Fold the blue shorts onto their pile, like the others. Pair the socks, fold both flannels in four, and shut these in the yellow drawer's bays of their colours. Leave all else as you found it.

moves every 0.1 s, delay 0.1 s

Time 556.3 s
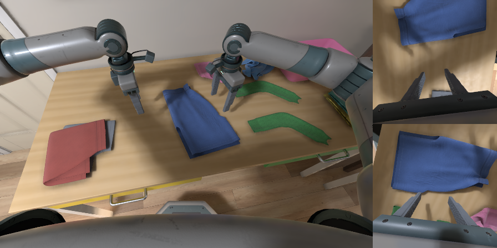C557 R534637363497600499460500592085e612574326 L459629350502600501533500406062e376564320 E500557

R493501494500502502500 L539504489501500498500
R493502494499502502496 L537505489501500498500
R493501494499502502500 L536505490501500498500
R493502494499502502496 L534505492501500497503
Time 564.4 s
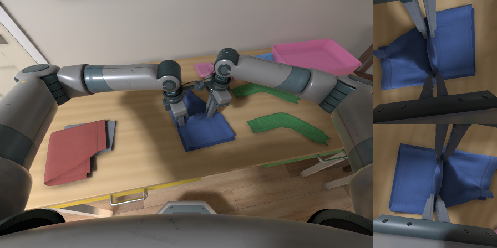C557 R524651356490599497467499594008e609586324 L494651346511599504533500406008e403583331 E500557

L499503499500500501500
hold
R501502499
hold
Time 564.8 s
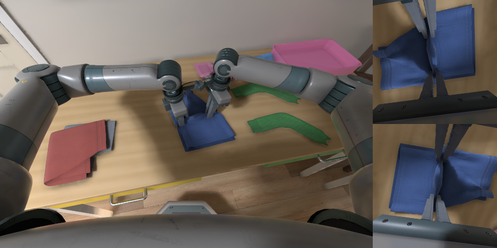C557 R524651356491600497467500594008e608586324 L494651346510599504533500406008e404583332 E500557

hold
R501498499 L499499498
R501494499 L499494498
R500488500 L499488498
R500482500500500500500 L500481499
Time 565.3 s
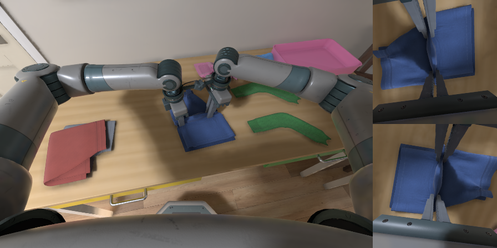C557 R524650356491600497467500594008e609585324 L494650345510599504533500406008e403581331 E500557

R500478499 L500478499
R500477499 L500477500
R500477500 L500477499
R500479500 L499478499
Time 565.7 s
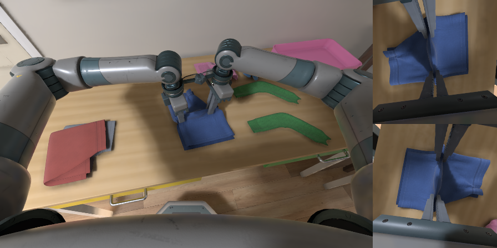C557 R524642356491600497467500594008e609581325 L494642346510599504533500406008e404577333 E500557

R500480499 L499480499
R500482499 L499482499
R500485498 L499486499
R499489499 L499490499
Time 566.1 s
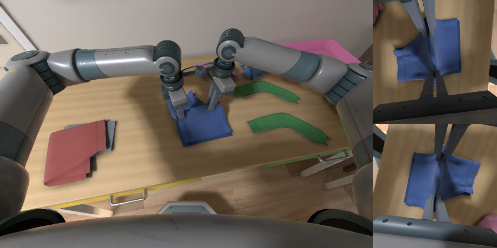C557 R524636356491600497467500594008e609578326 L494636345510599504533500406008e403574333 E500557

L499494499
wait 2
R500499499 L500499499
hold
R500498499 L500498499
R500492499 L500492499
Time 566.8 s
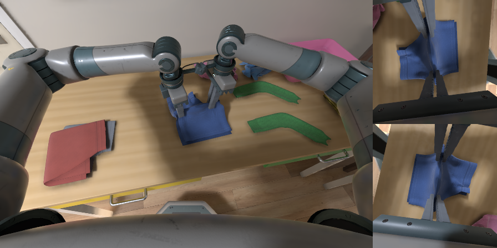C557 R524634356491600497467500594008e609577327 L494634345510599504533500406008e403573334 E500557

R500484499 L500485500
R500475499 L500476499
R500469499 L500471499
R501465499 L499467499
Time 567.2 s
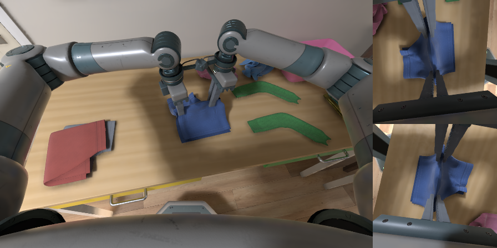C557 R524629356491600497467500594008e609573328 L494629345510599504533500406008e404569334 E500557

R501464499 L499465499
R501465499 L500465499
R500465499500501500500 L500465499
R501463499500504500500 L500463500500503500500
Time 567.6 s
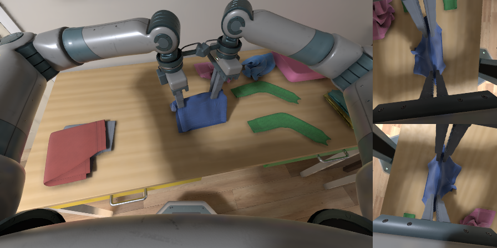C557 R524617356490599497467500594008e608567329 L494617346510599504533500406008e404562336 E500557

R502461498500506500500 L500462501500506500500
R504463496500508500500e504472501 L501463504500508500500
R506468494500510500500e509467498 L503468507499510501500
R507478494500512500500e511473496 L504478509500512501500
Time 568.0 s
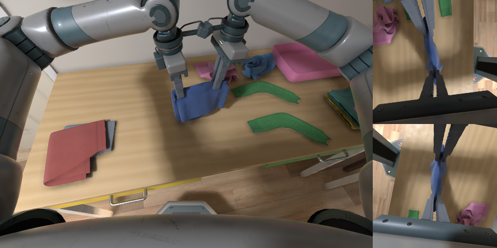C557 R525603355490599498474499597008e610557329 L495604347511599503526500403008e406554337 E500557

R508487493500514500500 L505488510500515500500
R509494492500516500500 L506494510500516500500
R510497492500517500500 L508496512500517500500e509497503
R510498491500517500500 L509497511501517500500
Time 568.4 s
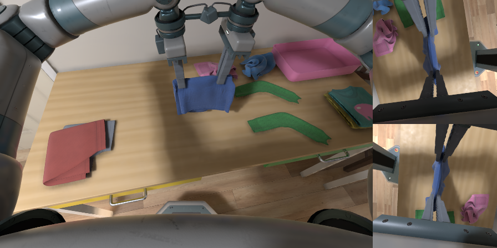C557 R528599353490599500492499600008e614552327 L497599351510599500508499400008e409552338 E500557

R510498491500517500500 L509497511501517500500
R509497491499517500500 L509497510501517500500
R508497492499517500500 L510496511500517500500
R508496492500517500500 L510496510500517500500
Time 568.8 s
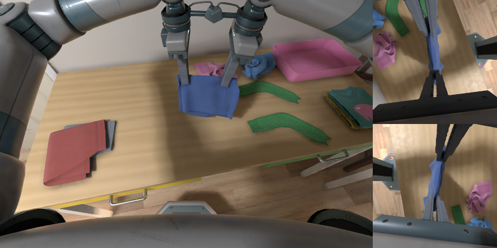C557 R532598350490599502515500599008e618552325 L501599355510599498485500401008e413551339 E500557

R507496492500517500500 L510497510500517500500
R506496491500517500500 L511496509501517500500
R505496491500517500500 L511496510501517500500
R504496492500517499500 L512496510501517499500
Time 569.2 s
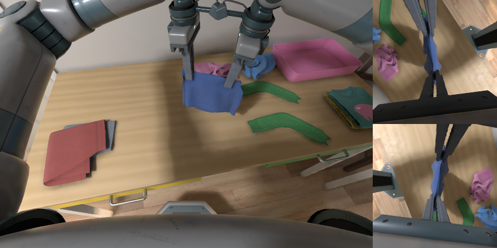C557 R534598348490599504533500594008e620551323 L504598359509599496467499406008e419551340 E500557

R504497492500517499500 L512497510501517499500
R504498493499517500500 L512497509501517500500
R504498493499517500500 L512498509501517500500
R503498493500517500500 L513498509500517500500
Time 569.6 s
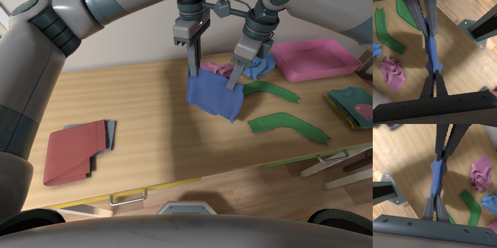C557 R536597345491599506554500584008e622550322 L509597363509599494445500416008e425550341 E500557

R503498494500518500500 L514499509500517500500
R502499494500518500500 L514499509500517500500
R502499494500517500500 L514499509501517500500
R501499494500517499500 L515499508501517500500
